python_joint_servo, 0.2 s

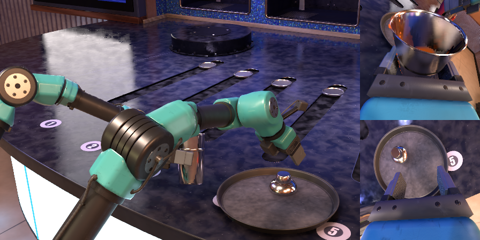R joints -7 34 76 -37 42 28, 801 -300 196, 57 -5 -82, -9 -100 0, 68. L joints -10 38 92 102 36 63, 705 -22 129, 58 -80 -16, -73 -60 33, 79. Camera -244 -1050 823, 62 69 -38, 73 -68 -5
right.servo_j([-0.130, 0.591, 1.322, -0.648, 0.727, 0.490])
right.gripper.move(0.068)
left.servo_j([-0.180, 0.663, 1.600, 1.773, 0.629, 1.101])
left.gripper.move(0.079)

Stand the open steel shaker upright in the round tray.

right.servo_j([-0.130, 0.591, 1.322, -0.647, 0.727, 0.489])
left.servo_j([-0.237, 0.730, 1.510, 1.775, 0.584, 0.977])
left.gripper.move(0.065)
